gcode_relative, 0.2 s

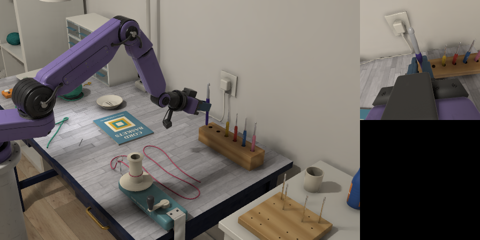R 717 -20 151, 91 2 -42, 2 -100 0, 15. Camera -197 -964 813, 57 67 -48, 77 -64 2

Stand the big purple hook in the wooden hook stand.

G91 G1 X9.5 Y-1.7 Z-3.1 A0.0 B0.0 C0.0 S11.0
